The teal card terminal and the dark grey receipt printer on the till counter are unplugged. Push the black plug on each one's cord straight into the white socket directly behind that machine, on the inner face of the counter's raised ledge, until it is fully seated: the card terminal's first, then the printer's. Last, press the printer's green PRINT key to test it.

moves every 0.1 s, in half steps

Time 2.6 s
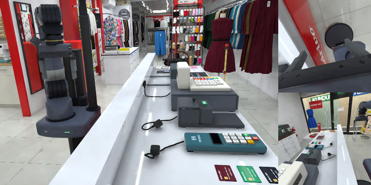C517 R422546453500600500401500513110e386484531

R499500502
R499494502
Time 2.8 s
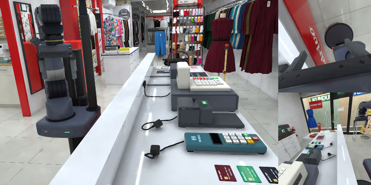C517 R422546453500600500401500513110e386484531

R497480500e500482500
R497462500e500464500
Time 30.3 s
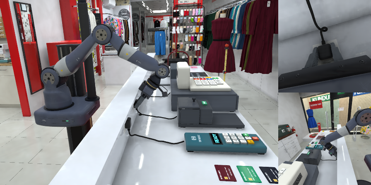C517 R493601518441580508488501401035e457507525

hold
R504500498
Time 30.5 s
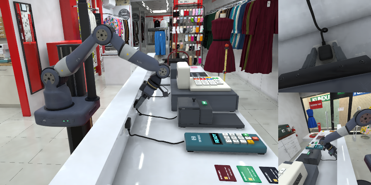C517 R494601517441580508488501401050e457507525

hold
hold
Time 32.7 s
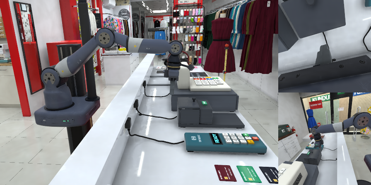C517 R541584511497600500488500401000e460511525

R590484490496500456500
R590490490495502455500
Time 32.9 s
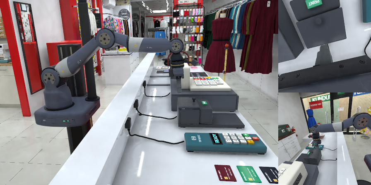C517 R551582510513599499488500401000e460512525

R590494490495502455500
R590494490495500455500
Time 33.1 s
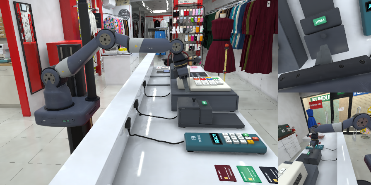C517 R561581509529596497487500401000e461513525

R588494488495500455500
R584494490494500457500
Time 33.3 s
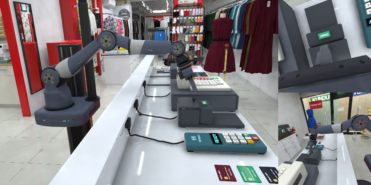C517 R571581508544590495487500401000e462515525

R567504492495500465500
R543512494499500476500
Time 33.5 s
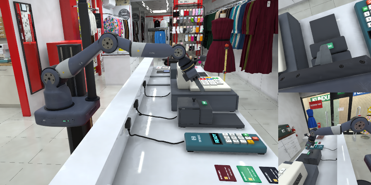C517 R579581507555583493487500401000e464517525

R519508495500500487500
R504504498
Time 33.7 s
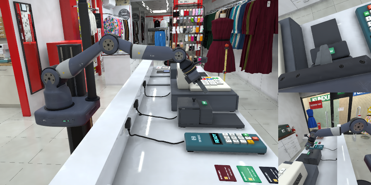C517 R582582506559580493487500401000e464519524

hold
hold
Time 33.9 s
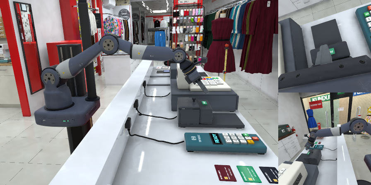C517 R582582506559580493487500401000e464519524

hold
hold
R496516499
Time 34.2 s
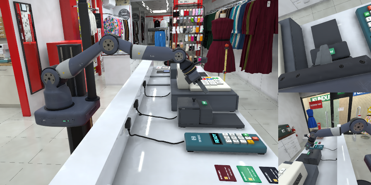C517 R582582506559580493487500401000e464519524

R497534498
R497544498
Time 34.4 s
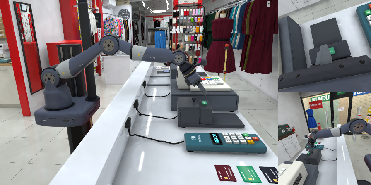C517 R582586506559580493487500401000e465520524

R497544498
R498534499
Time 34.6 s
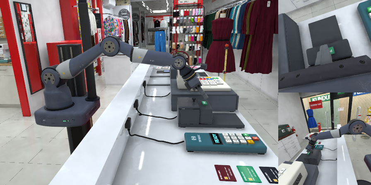C517 R582591506559580493487500401000e465521524

R498522499
R497516500
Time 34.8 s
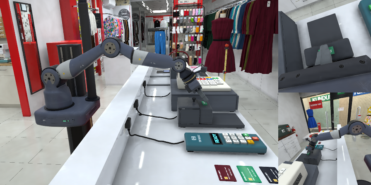C517 R582593506560580493487500401000e466523524

R497516500
R497510500
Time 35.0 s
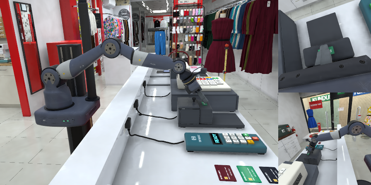C517 R582595506560580493487500401000e466523524

hold
hold
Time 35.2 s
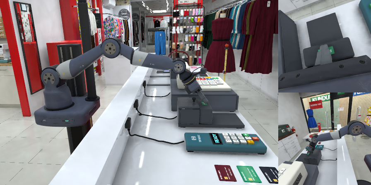C517 R582595506560580493487500401000e466523524

R497504500
R497486500
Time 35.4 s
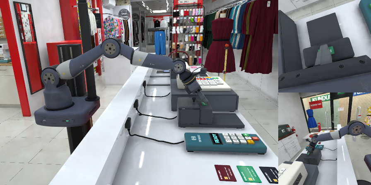C517 R582595506560580493487500401000e466523524

R497470500
R497472500
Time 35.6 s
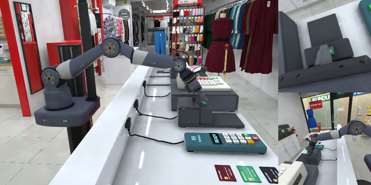C517 R582592506560580493487500401000e466522524

hold
R497496500
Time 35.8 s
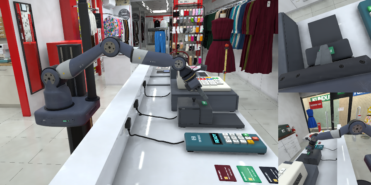C517 R582591506559580493487500401000e466522524

hold
hold
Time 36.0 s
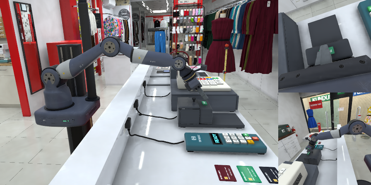C517 R582591506559580493487500401000e465521524

hold
R493474499500500500540
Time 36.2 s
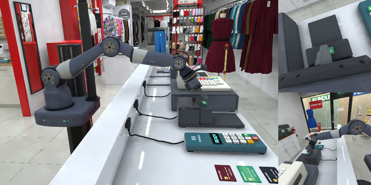C517 R582591506559580493487500401000e465521524

R486448502500500500540
R472426503498500499540
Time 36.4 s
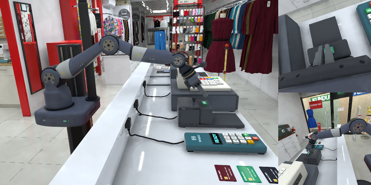C517 R581585506559580493487500401010e464518524

R458418505500500500540
R445412505500500500540
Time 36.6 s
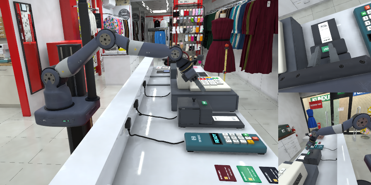C517 R577577507560580492487500401028e459510525

R439416506500500500540
R444426507500500500540
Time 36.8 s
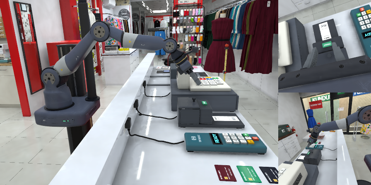C517 R570568507560580492487500401046e453501526

R455440505502500501540
R473464502502500501540
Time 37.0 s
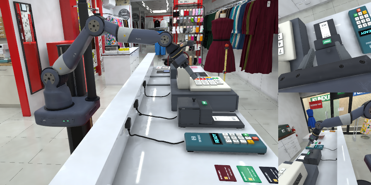C517 R565561508560580493487500401064e448496527

R490488500500500500540
R497500500500500500537
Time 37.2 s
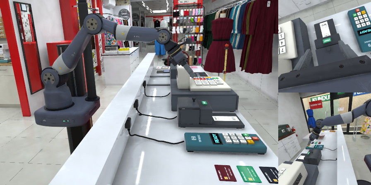C517 R564559508560580493487500401082e447494527

hold
hold
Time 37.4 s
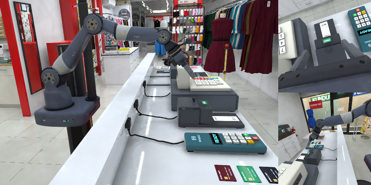C517 R564559508560580493487501401100e447494527

hold
hold
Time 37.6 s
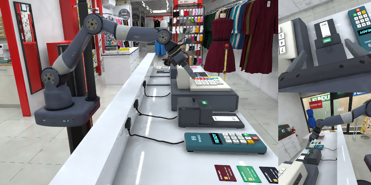C517 R564559508560580493487501401110e447494527

hold
hold
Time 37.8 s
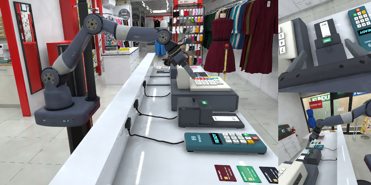C517 R564559508560580493487501401110e447494527

hold
hold
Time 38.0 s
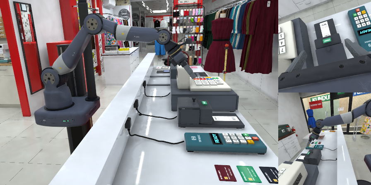C517 R564559508560580493487501401110e447494527

hold
hold
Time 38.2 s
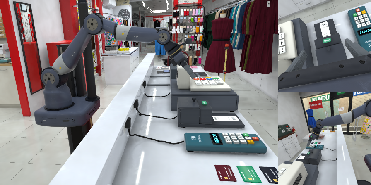C517 R564559508560580493487501401110e447494527

done
